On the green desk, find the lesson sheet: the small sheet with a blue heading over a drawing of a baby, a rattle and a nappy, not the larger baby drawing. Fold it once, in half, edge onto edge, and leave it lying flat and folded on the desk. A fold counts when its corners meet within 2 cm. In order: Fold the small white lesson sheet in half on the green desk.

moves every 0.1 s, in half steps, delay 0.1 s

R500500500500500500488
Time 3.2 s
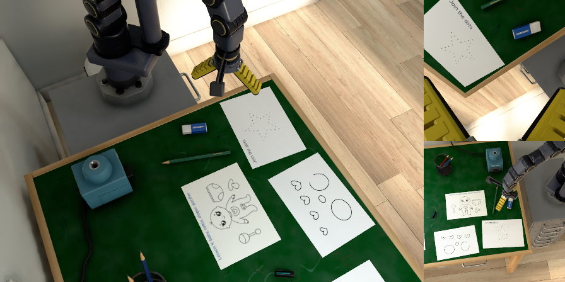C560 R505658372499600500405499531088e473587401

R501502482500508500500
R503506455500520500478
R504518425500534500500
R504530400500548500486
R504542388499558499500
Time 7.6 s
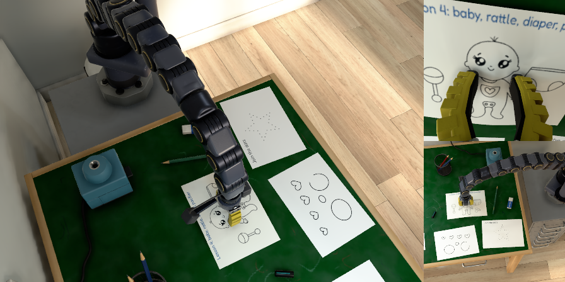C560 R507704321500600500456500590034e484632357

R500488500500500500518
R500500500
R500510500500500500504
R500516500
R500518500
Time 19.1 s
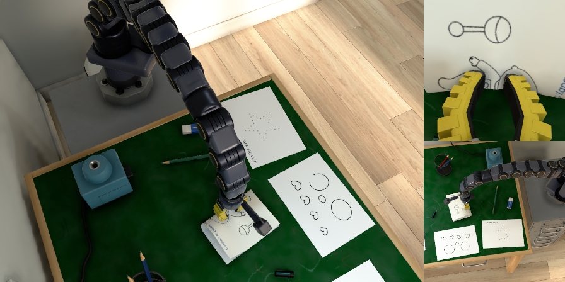C560 R509705321500600500416500446022e487634359

R499502501
R500500500501500501507
R501498499
R501498499500500500517
R501498499
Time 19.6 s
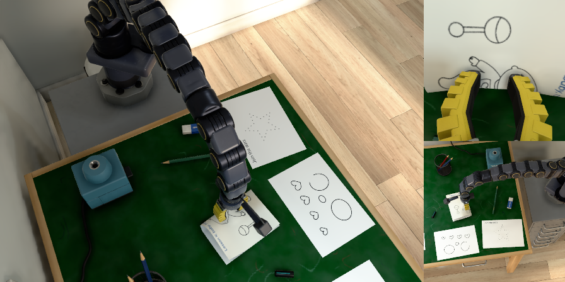C560 R509704321500600500416500446037e487634359

R501500499500500500509
R503500497
R503500497500500500509
R500502497
R500506497500500500507
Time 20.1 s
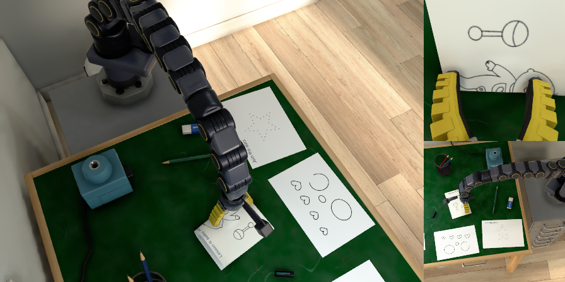C560 R509704321500600500416500446062e487635359

R503506497
R503506497500500500506
R501508499
R501510499
R501510499
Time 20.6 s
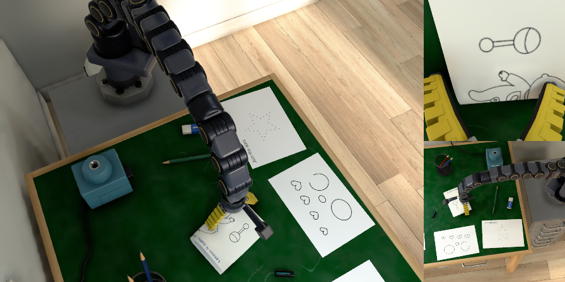C560 R509706320500600500416500446077e488637359

R500508500
hold
hold
hold
hold
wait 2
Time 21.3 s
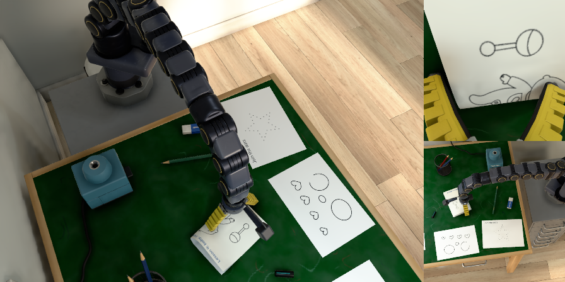C560 R510707320500600500416500446077e488638359

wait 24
R499494499500500500505
R499480501500500500511
R497458506
R493438510
R489422517
R486418523501500499500
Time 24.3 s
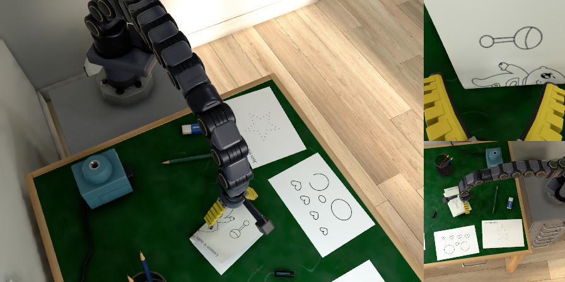C560 R509698321500600500416499446077e486631360

R484434521
R487456518
R494478511
hold
hold
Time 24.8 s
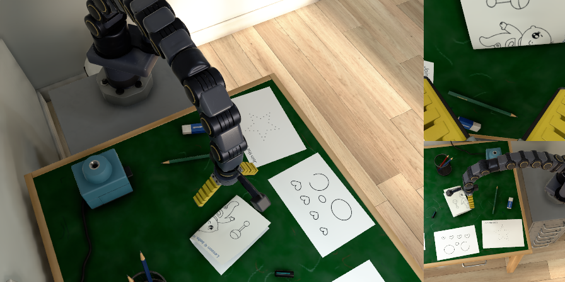C560 R506683326500600500416500446088e481617364

hold
hold
R497510494500496500500
R496520484500490500495
R494528475500486500500
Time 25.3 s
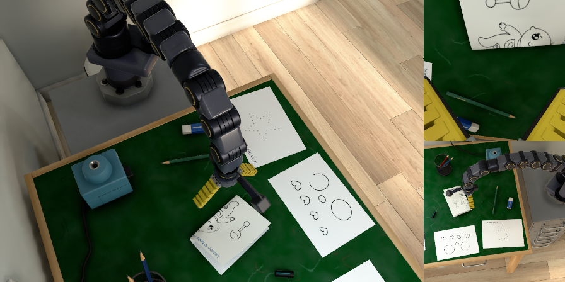C560 R505685325500600500417500444088e481618364

R494534469500484500494
R493538467500482500500
R493540467499482501496
R494534469499482499500e506544483
R494532475499486499500
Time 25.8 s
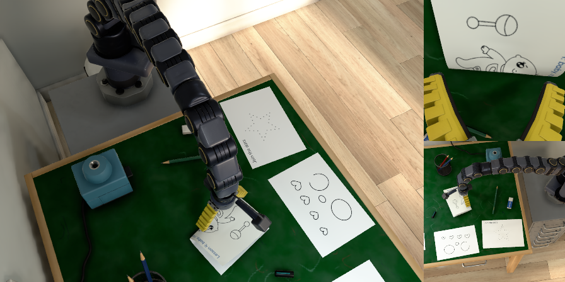C560 R504694317500600500427500432076e483628358

R496534487500492500500
R500534494
R500532500
R500530500
R500524500
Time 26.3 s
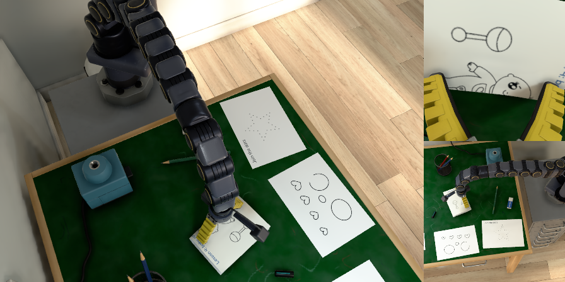C560 R503704314500600500431500428076e483637355

R499518501
R500512500
R500508500
hold
hold
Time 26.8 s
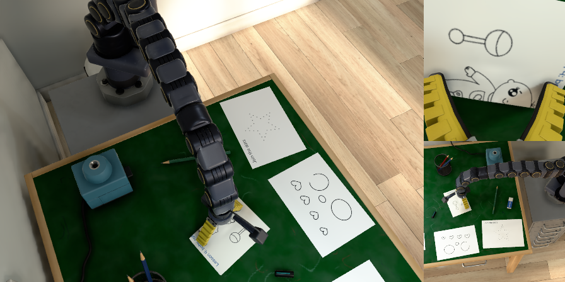C560 R503707314500600500431500428077e484639355

hold
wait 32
R500494503500500500505
R500480503500500500511
R496458504
R489442508
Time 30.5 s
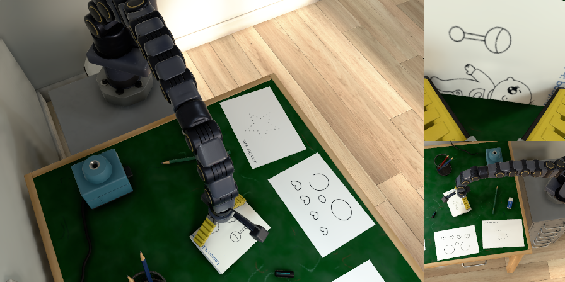C560 R503704314500600500431500428088e483637355

R484424516
R482416518
R480434517
R482458516
R490480510
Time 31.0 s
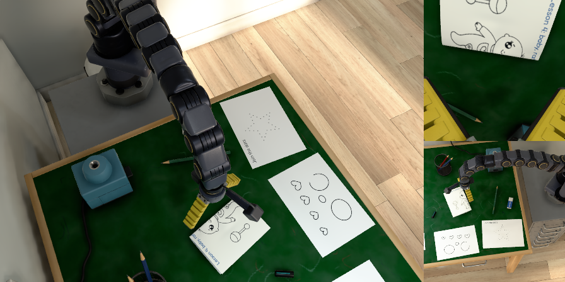C560 R498685319500600499431500428088e478621359

hold
hold
hold
hold
hold
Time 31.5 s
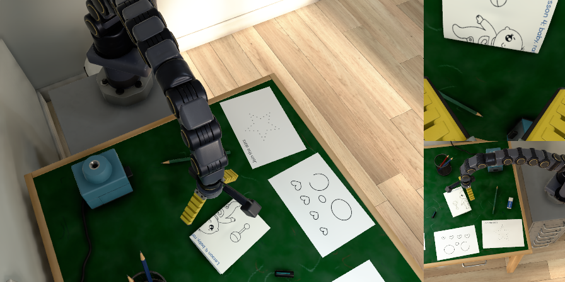C560 R497684319500600500431500428088e476618360

hold
hold
hold
hold
hold
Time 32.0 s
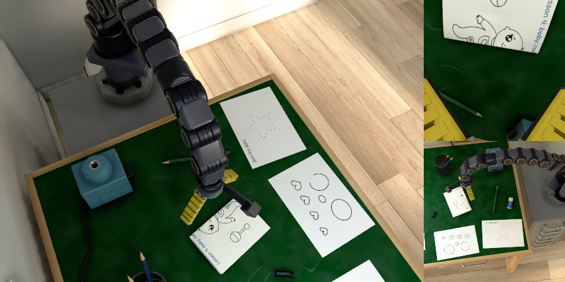C560 R498684319500600500431500428088e476618360

done
